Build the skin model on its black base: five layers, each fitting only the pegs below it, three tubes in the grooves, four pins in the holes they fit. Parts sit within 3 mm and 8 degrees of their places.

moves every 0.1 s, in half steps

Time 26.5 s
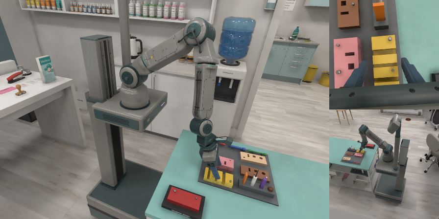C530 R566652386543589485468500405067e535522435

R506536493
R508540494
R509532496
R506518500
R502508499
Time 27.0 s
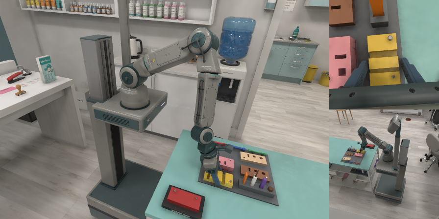C530 R568661385543589485468500405067e539529433

hold
hold
hold
R500500500500500500479
hold
hold
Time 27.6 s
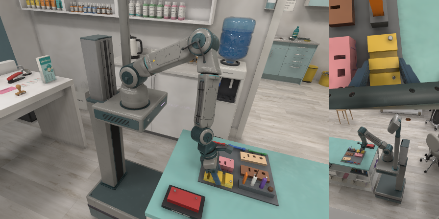C530 R568661385543589485468500405056e539530432

hold
R498496499
R491480493500506500500
R485462487500514500500
R482464484500526500500
R482478482500534500500
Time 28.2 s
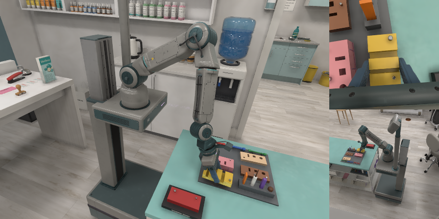C530 R565655383541589481458500409056e536524433

R486488484500538500500
R485490485500538500500
R485492487500538500500
R485492487500538500500
R485492487500538500500
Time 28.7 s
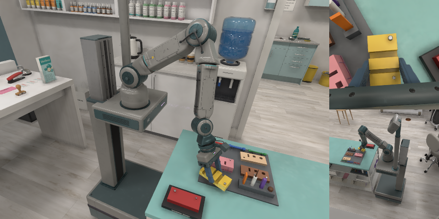C530 R561653379532589468429500430056e537522438

R485492487500538500500
R485492487499538502500
R485492487499538502500
R484492489500538500500
R482492489500538500500e510504522
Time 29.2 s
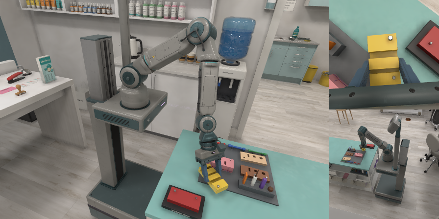C530 R557651375518589459409500460056e538521442

R483492487500538500500e511506520
R483492487500538500500
R482492489500538500500
R482494489500538500500
R484494489500536500500
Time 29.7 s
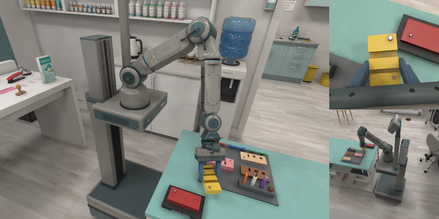C530 R552649372503589455400500495056e538521443

R484492489499536502500e490496483
R482492491499538502500e489496480
R482492489498538499500e486496477
R484494491498538499500e485498473
R484492491500538500500e484498470
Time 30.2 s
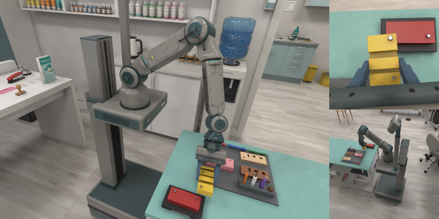C530 R548647370487589456404500530056e535521437

R484492491500538500500e484498468
R484494491500538500500e483500466
R484496491500538500500e483502466
R483494493500538500500e481504465
R484494491500538500500e480504467
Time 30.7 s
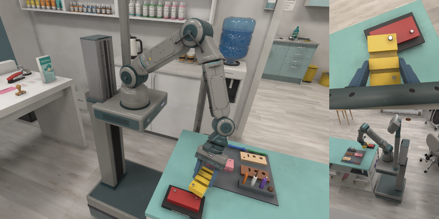C530 R543646367472589463421500562056e530521428

R484494491500536500500e481506465
R483494493500536500500e481506465
R485494494500538500500e481506465
R485494494500538500500e481510465
R484496491500538500500e484510470
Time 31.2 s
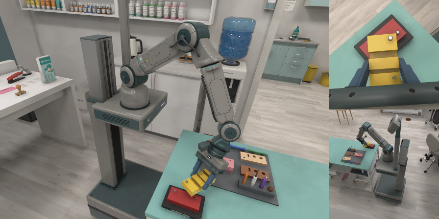C530 R539644365461589475447500585056e525523419

R484496491500538500500e482512468
R485496494500538500500e482512470
R485496494500538500500
R485496494500538500500
R485496494500538500500e482512470
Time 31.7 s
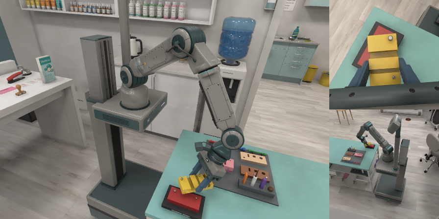C530 R535644364455589491481501598056e521526412

R486498492500538500500e476514466
R486498492500538500500
R487500494500538500500
R488500492500538500500
R484504491500536500500
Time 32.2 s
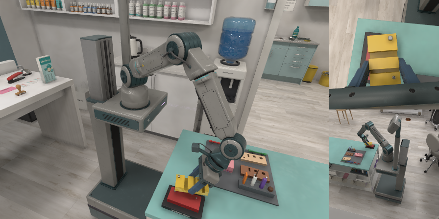C530 R531643362455589507517501599056e517530405

R482514489500530500500e483520472
R486524490500522500500e478524467
R491518493500512500500e486518477
R497508497500504500500
R500500500
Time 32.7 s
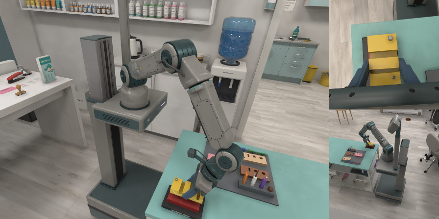C530 R528648359456589515534501594056e514534400

hold
hold
hold
R491510493
R484520485
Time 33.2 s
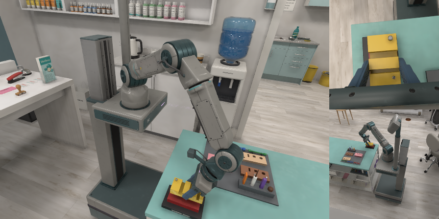C530 R528648359456589515534501594056e513535399

R487522488
R495518496
R502514501
R502512501
R500508500
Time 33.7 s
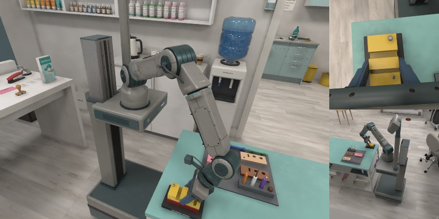C530 R526653357456589515534501594056e513539397

hold
hold
R500500500
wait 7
R500500500500500500537
hold
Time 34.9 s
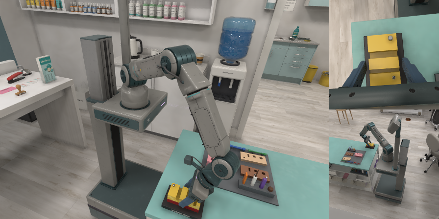C530 R526653357457589515534500594086e513539397

hold
hold
R502494501
R511470499
R522448504
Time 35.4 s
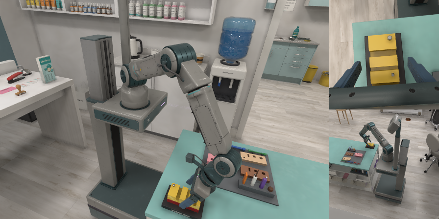C530 R527649357457589515534501594093e513537398

R544446527500494500500
R561458549500486500500
R566474560500474500500
R560486561500466500500
R554494557500464500500
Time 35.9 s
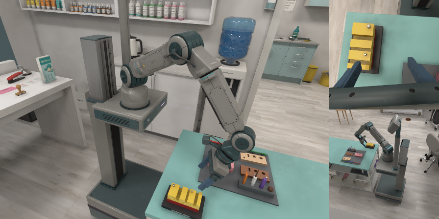C530 R543641371455589506513501599093e519529408

R552500557500464500500
R554502557500462500500
R554502557500462500500
R552504557500464500500
R552506559500464500500
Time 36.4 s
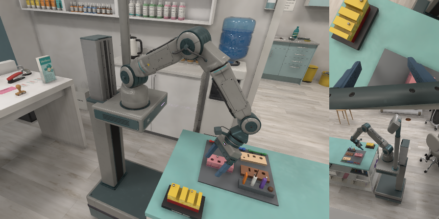C530 R557642386455589490479501598093e528527418

R554506559500464500500
R554506559500464500500
R554508557502464501500
R554508559502464501500
R552510559500462500500
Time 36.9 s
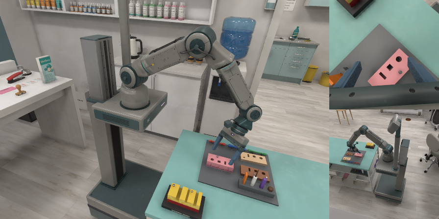C530 R572644401461589476447500585093e536528428

R552510559501462498500
R554510559501464498500
R554510557500464500500
R556510558500464500500
R556510560500464500500
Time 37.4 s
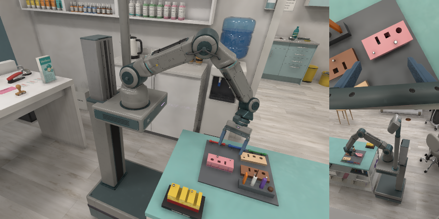C530 R587647417472589464421500562093e543530439

R554512559500462500500
R556514560501464498500
R557516562501466498500
R555522562500470500500
R548526551500480500500
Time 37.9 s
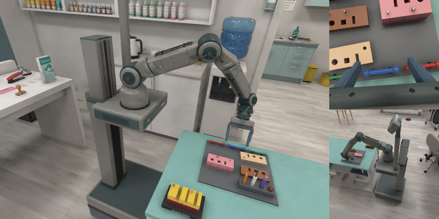C530 R602651433484589457406500535093e549536449

R534526535500490500500
R516516517
R507506506
hold
hold
hold
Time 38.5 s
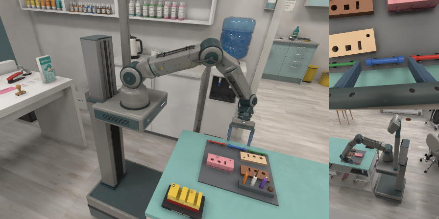C530 R606654437485589457405500533093e552541452

hold
R495514495
R493530490499500498500
R495534490
R498526493
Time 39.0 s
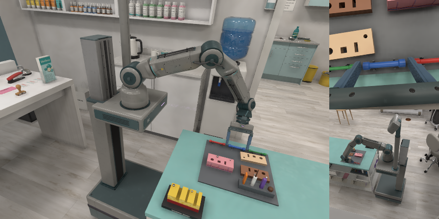C530 R605660435486589456405501533093e553544452

R499516496
R499508498
hold
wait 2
R500498500500500500484
hold
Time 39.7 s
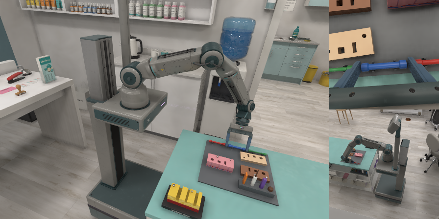C530 R605661435486589456405501533093e553545451

R500500500
hold
R497486497
R493460494
R479444479500496500490
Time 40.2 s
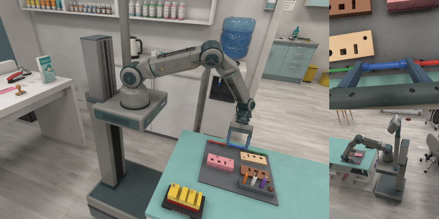C530 R604658434486589456405501533084e552542451

R456448456500488500500
R442460442500478500500
R439470439500470500500
R442478442499466502500e453444468
R443484444499464502500
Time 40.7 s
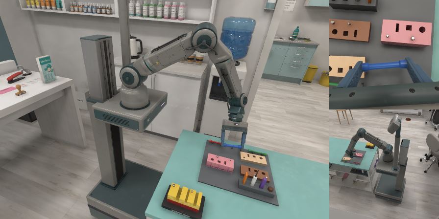C530 R590647420496589454401501511084e541524444

R443488444502464501500
R443488446502464501500
R443490446500464500500
R443492444500464500500
R443494444500466500500
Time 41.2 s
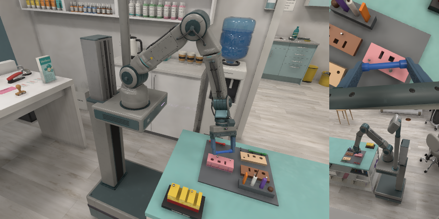C530 R574645405511589456403501477084e529514439

R443494444500466500500
R443494446500464500500
R443494446500464500500
R443494446500464500500
R443496446500464500500
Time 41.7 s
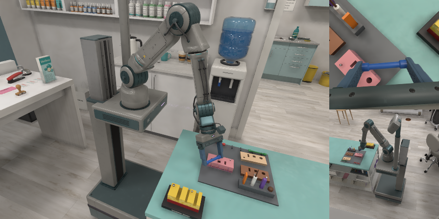C530 R559643391524589462415500447084e515509426

R443496446500462500500
R443496446500462500500
R443496446500464500500
R443498446500464500500
R443500446500464500500
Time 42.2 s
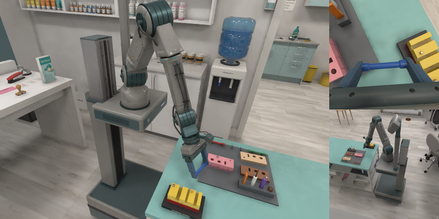C530 R543643377535589472438499421084e490509408

R443500446501464498500
R441502446501466498500
R437504443500468500500
R442510448500476500500
R456516458500488500500
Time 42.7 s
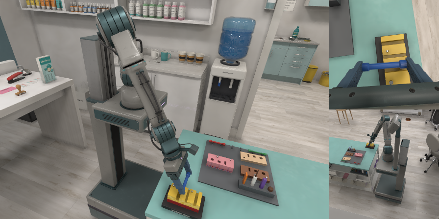C530 R526644362542589484464500407084e464516397

R472516473500496500500
hold
R497502497
hold
hold
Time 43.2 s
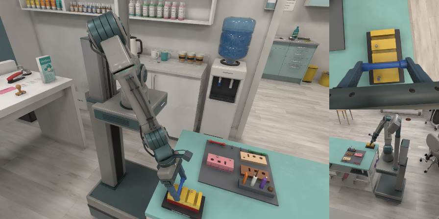C530 R523646358542589484466500406084e460519395

hold
hold
R500510500
R501522498502500499500
R501526498
R501524498
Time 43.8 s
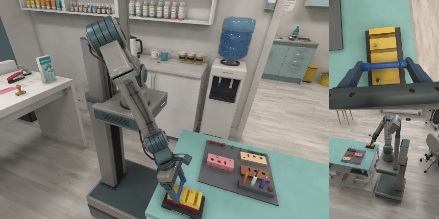C530 R523650358542589486466501406084e459522392

R500522500
R500518500
R500510500
hold
hold
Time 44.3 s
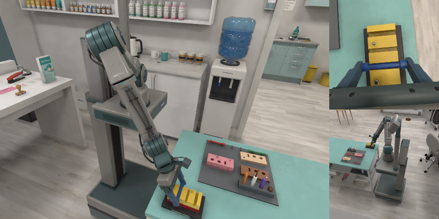C530 R523653358543589485466501406084e459525390

R500500500
hold
hold
hold
R500500500500500500514
R500500500500500500509
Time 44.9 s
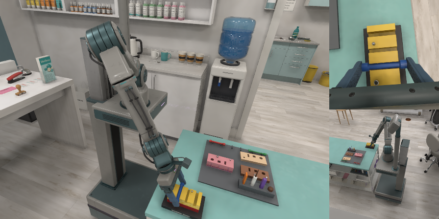C530 R523653358543589486466501406098e460525391

hold
hold
R499490502
R494464507
R503446518500498500500
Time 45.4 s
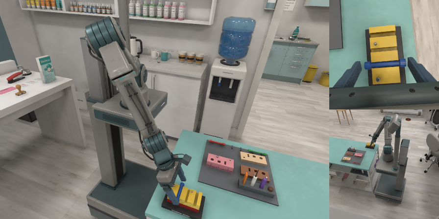C530 R522648359543589485466501406093e459522393

R537450538498492499500
R572466552499482498500
R587482554501472498500
R583492551501466498500
R581498550499462496500
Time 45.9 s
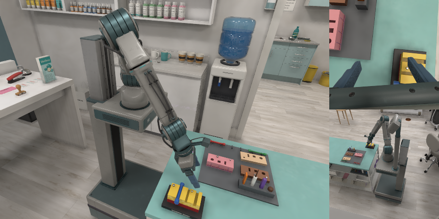C530 R541641372546589495488501401093e468517396

R581500550499462496500
R578502547501464496500
R579502550501462496500
R578504547501462496500e538532482
R578506547501464496500e540536482
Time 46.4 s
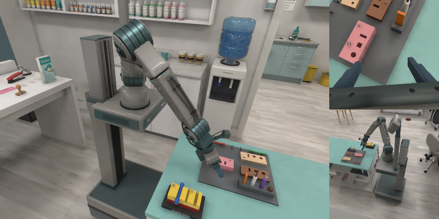C530 R563642385548587512523501403093e479523392

R578506547501464496500e544538484
R578506547501462496500
R578508547501462496500
R578508547501464496500
R576508547501464496500
